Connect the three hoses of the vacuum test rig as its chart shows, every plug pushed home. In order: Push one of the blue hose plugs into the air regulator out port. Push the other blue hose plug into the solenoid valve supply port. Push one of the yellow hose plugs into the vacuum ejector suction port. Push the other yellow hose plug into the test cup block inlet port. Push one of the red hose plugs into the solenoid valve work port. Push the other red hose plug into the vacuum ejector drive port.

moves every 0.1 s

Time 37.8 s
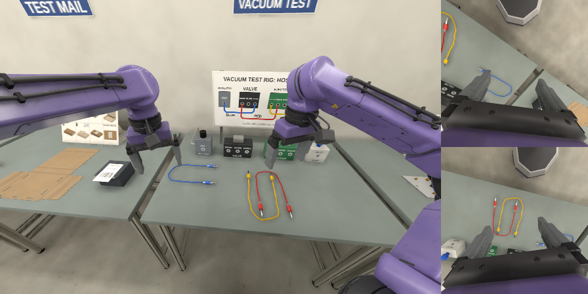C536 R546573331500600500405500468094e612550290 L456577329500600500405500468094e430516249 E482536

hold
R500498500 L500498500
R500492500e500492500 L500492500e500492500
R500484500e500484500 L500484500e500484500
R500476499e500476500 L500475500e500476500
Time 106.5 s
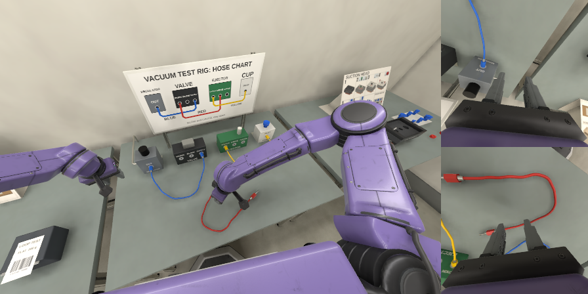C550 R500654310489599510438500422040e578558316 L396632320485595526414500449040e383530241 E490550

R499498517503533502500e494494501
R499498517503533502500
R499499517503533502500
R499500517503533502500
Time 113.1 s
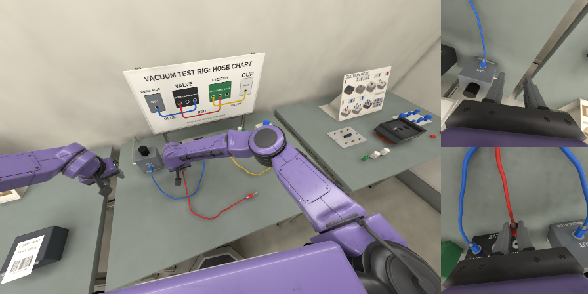C550 R451662349490595530405500468016e532576314 L396632320485595527414500449040e383530241 E490550

R501500502
R502500504
R503500507
R502500508
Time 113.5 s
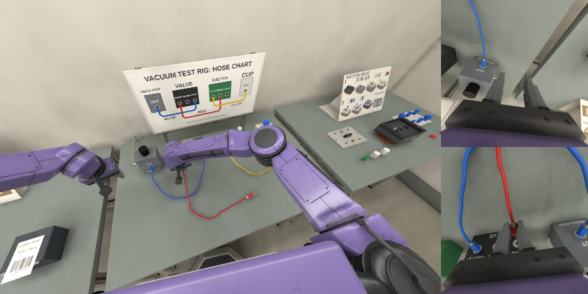C550 R452662350490595530405500468016e532577315 L396632320485595527414500449040e383530241 E490550

R500500510499500500500
R498500511
R497500512
R496500511
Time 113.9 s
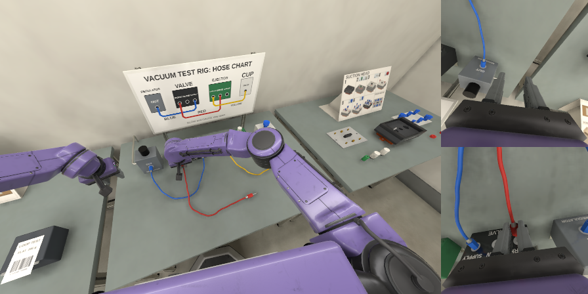C550 R451662354490595529405500468016e531578314 L396632320485595527414500449040e383530241 E490550

R496499512
R496500513
R496499513e494508496
R495500515e493509495
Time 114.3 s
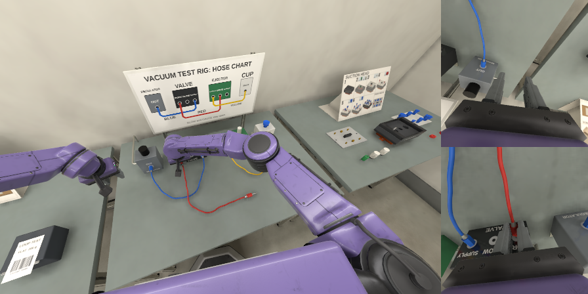C550 R449662358490595528405500468016e528581313 L396632320485595527414500449040e383530242 E490550

R495500515e491509495
R494500516502500501500
R495500515
hold
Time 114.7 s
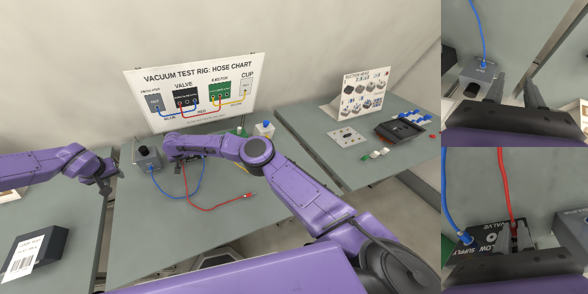C550 R448662361490595528405500468016e525583311 L396632320485595527414500449040e383530242 E490550

hold
L499501501
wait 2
R499500504
R500500501
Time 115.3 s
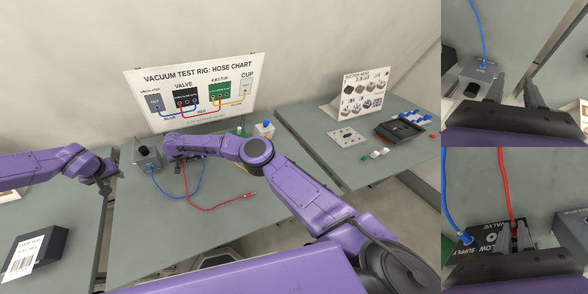C550 R448662361490595528405500468016e525583312 L396632320485595527414500449040e382530242 E490550

R500500500
R500499499
R501499499
L501499500
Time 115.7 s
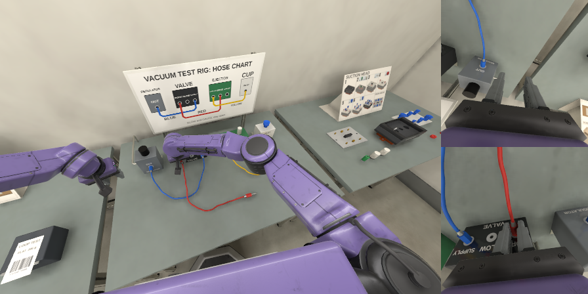C550 R449662360490595529405500468016e527582312 L396632320485595526414500449040e383530241 E490550

L501499500
hold
hold
R501499499500500500524
hold
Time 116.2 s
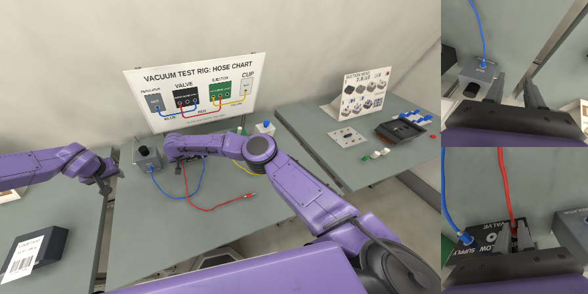C550 R449662360489595529405499467031e527582312 L396632320485595526414500449040e383530241 E490550

hold
R500500499
R500499499
R500490496 L499500500
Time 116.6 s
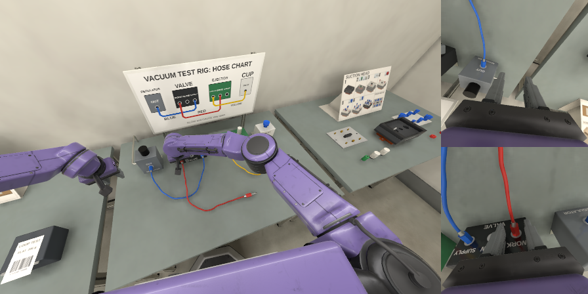C550 R449662360489595529405499468040e527582312 L396632320485595526414500449040e383530241 E490550

R504479493500501500500
R514470486500505500500e521473511 L500500499
R527468481500510500500e530467513
R540473476500517500500e537464512
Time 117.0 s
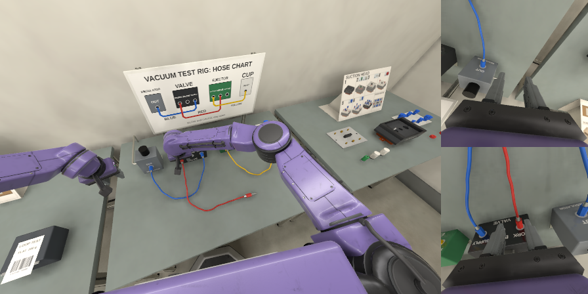C550 R455652355491595531403499475040e534573315 L396633320485595527414500449040e383530242 E490550

R551482474499524499500e537463508
R557491473499529499500e534467505
R559497473499532499500e531470502
R558501474499533499500e528474500
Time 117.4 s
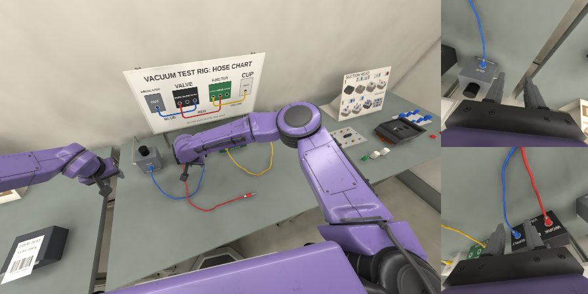C550 R474649345502595532400499509040e546561318 L396633320485595526414500449040e383530241 E490550

R557503474499534499500e524476498
R556503475499534499500e521477496
R555503475499534499500e521478495
R554502475499534499500e522481495
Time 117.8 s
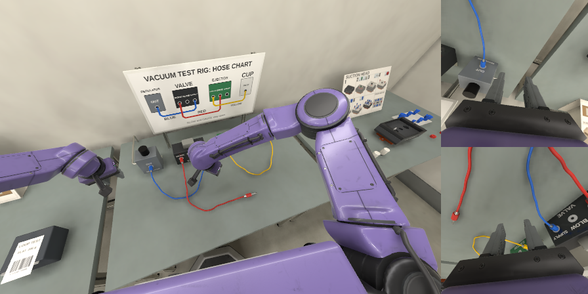C550 R493649337514595528412499548040e555552317 L396632320485595526414500449040e383530241 E490550

R554503474499534499500 L501499500
R555504474499534499500
R554507472499533499500e500461483 L500500500
R554511471499533499500e470443469
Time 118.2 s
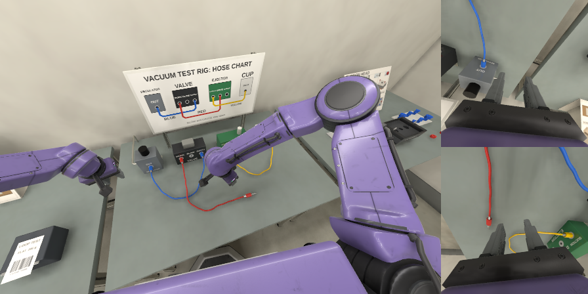C550 R510651328523595520435500576040e561544314 L396632320485595526414500449040e383530241 E490550

R554515472499532499500e447440460
R548518478500529499500e444458464 L499500500
R539519483500523500500e453481475
R527519489500516500500e464496487
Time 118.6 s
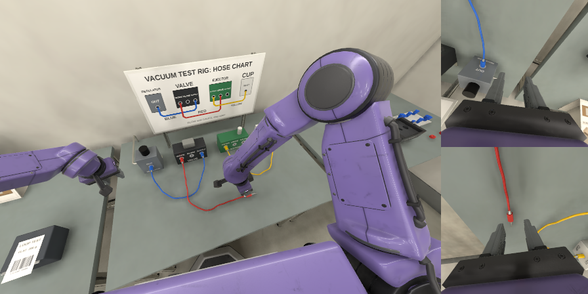C550 R529658319529595510467500594040e544528302 L396632320485595527414500449040e383530242 E490550

R518516493500511500500e475503494
R509510496e486503498
R504504498e494502499
Re498501499
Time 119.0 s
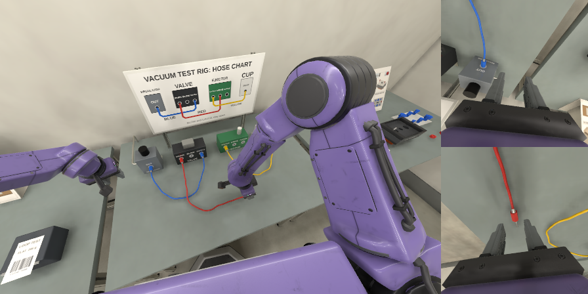C550 R532661318530595508474500597040e537529300 L396633320485595526414500449040e383530242 E490550

R500500500 L499500499
L500499499
hold
hold
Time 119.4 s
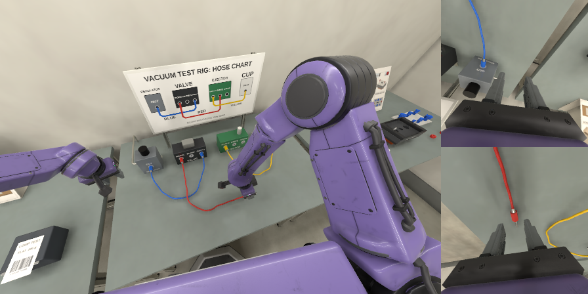C550 R532661318530595508474500596040e537529300 L396632320485595527414500449040e383530241 E490550

R500509500
R500518500e483513503
R500524501e477519504
R499524501e476519502
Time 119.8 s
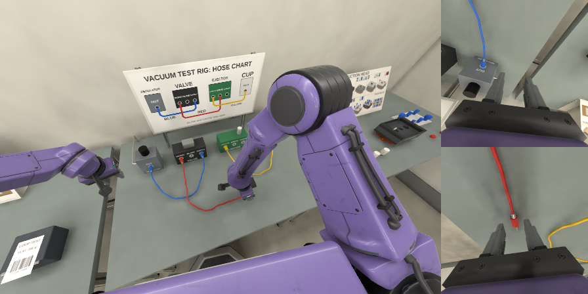C550 R532666318530595508474500597040e532533301 L396632320485595527414500449040e383530241 E490550

R500520501
R500515500 L501500500
R501508500 L501500500
hold
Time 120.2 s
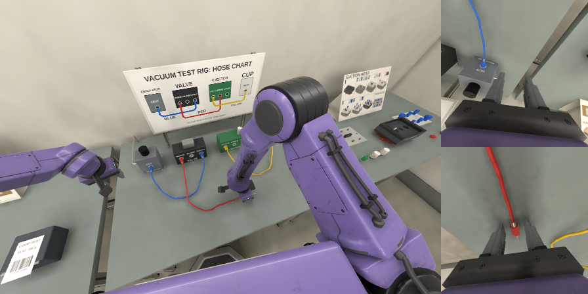C550 R532672318530595508474500597040e527538302 L396632320485595526414500449040e383529241 E490550

hold
R500500500500500500487
hold
hold
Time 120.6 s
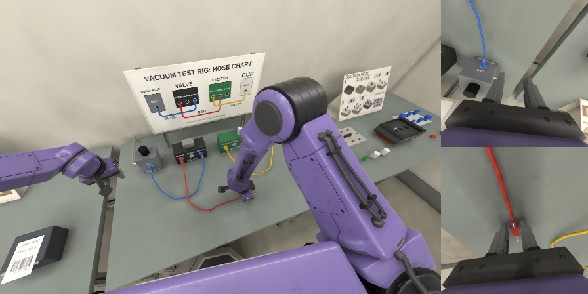C550 R532673318530595508474500597027e527538302 L396632320485595527414500449040e383530242 E490550

hold
R500499500500500500473
hold
hold
hold
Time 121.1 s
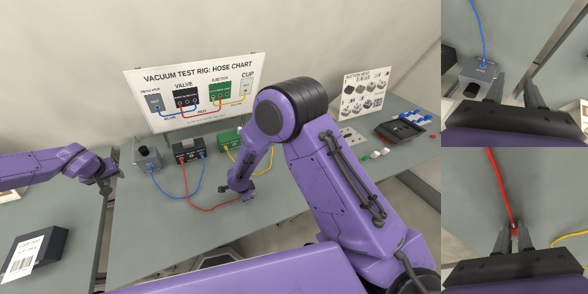C550 R532672318530595508474500597017e527538302 L396632320485595527414500449040e383530241 E490550

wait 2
R500490503500499500500
R500478507500496500500
R499466514500488500500
R499462519500478500500e529471492
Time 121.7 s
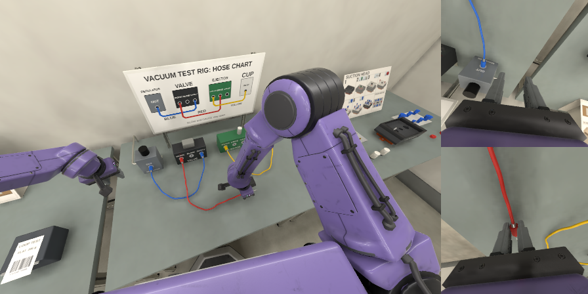C550 R531666320529595510469500595017e531533300 L396632320485595526414500449040e383530241 E490550

R498464526500471500500e533475494
R498469531500467500500e535481497
R497477536500466500500e534490502
R496483538500466500500e533496505
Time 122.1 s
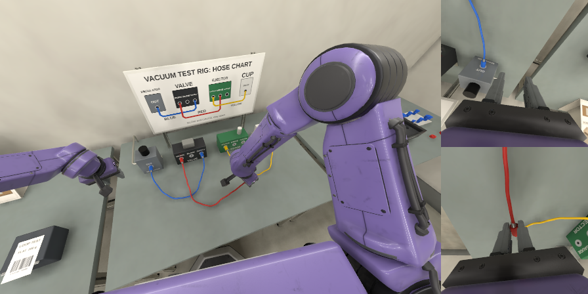C550 R531655329524595518440500580017e544525299 L396632320485595527414500449040e383530242 E490550

R496489540500466500500e532502509
R496493540501466500500e532507511
R496497540501466500500e532511513
R496500539501466500500e532516514
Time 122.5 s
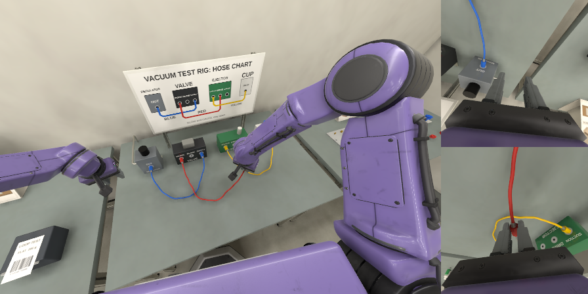C550 R529651345513595528410500543017e555527303 L396632320485595527414500449040e383530241 E490550

R495502540500465500500e533520515
R494505540500465500500e533525516
R493509541500465500500e532531518
R492514541501466501500e530537518
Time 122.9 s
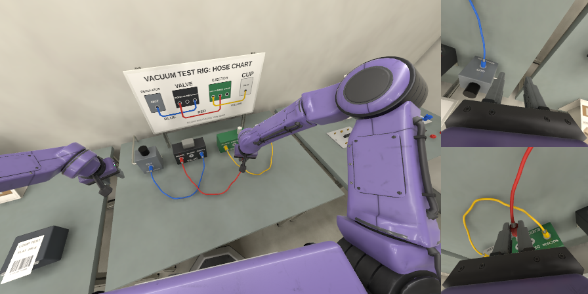C550 R527652357503595530400501507017e567535309 L396632320485595527414500449040e383529241 E490550

R492518537501470501500e523539517
R492520531501476501500e515537514
R493519523501485500500e504531512
R494516516
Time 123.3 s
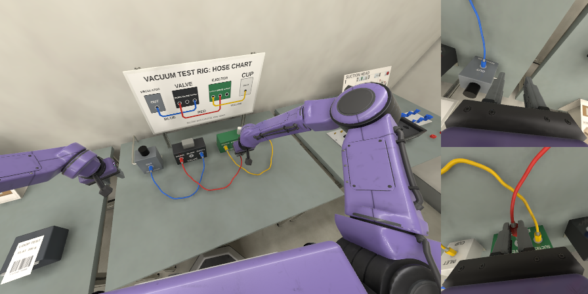C550 R524660371491595529404500470017e573549314 L396632320485595527414500449040e383530241 E490550

R495510508
R496504503
hold
hold
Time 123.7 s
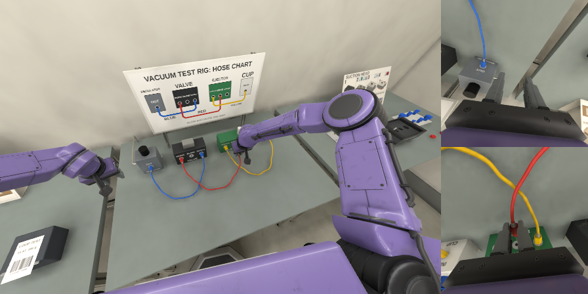C550 R523662373491595530405501469017e572552315 L396632320485595527414500449040e383530242 E490550

hold
hold
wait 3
R502500502499499500500
R503499504
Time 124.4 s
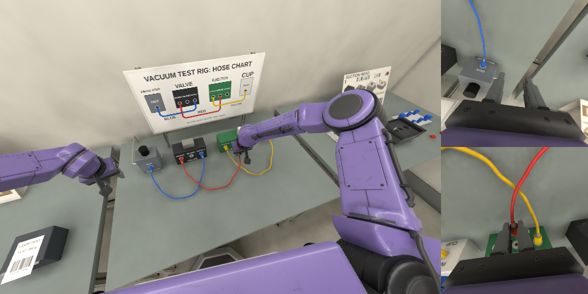C550 R523662374491595529405500468017e572552315 L396632320485595527414500449040e383530242 E490550

R503499507
R502499508499500500500
R500500509
R498500511
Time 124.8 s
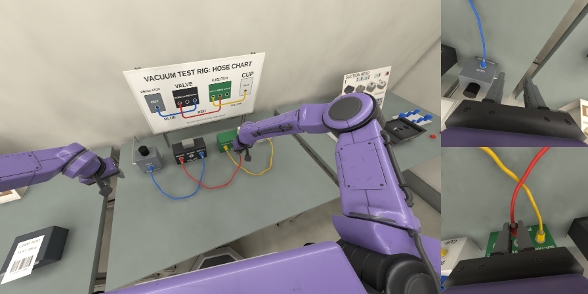C550 R524662376490595528405500468017e573554316 L396632320485595527414500449040e383530242 E490550

R497500511
R496500512
R496499512
R496499512
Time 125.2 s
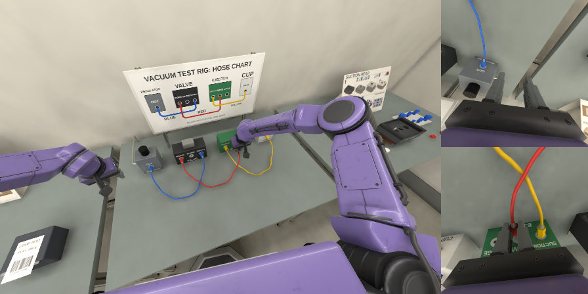C550 R522662381491596528405500468017e572557317 L396632320485595527414500449040e383530242 E490550

R496500512
R495500514
R494500517 L499501501
R494499517
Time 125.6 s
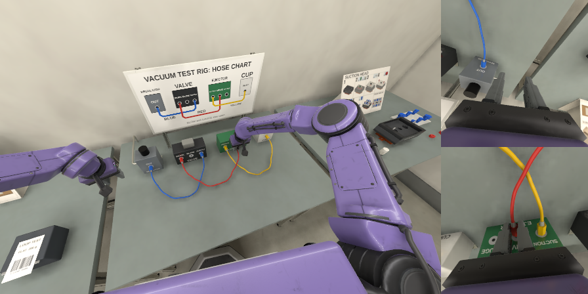C550 R521662384491596526405500468017e570559319 L396632320485595527414500449040e382530243 E490550

R494499516
hold
hold
hold
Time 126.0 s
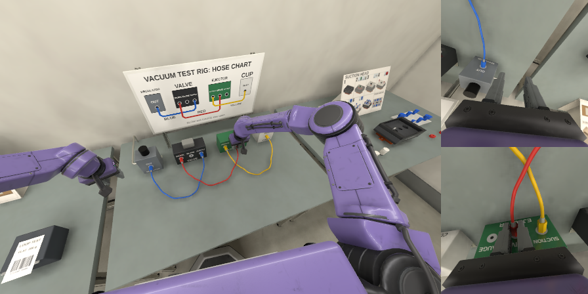C550 R520662385491596527405500468017e568561319 L396632320485595527414500449040e382530242 E490550

hold
R498499503
R499499501
R500499500
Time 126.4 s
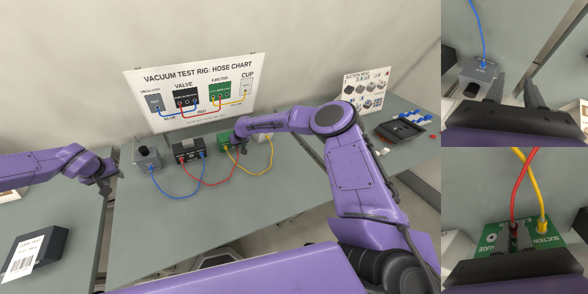C550 R520662385491596527405500468017e569561318 L396632320485595527414500449040e382530242 E490550

R501498499 L500500502
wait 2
R500498499
L500500499
hold
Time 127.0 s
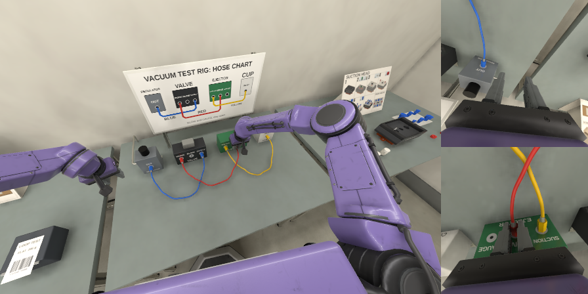C550 R521662385491596528405500468017e569560317 L396632320485595526414500449040e383530241 E490550

R500499499
hold
hold
R501499499500500500500
R500499499
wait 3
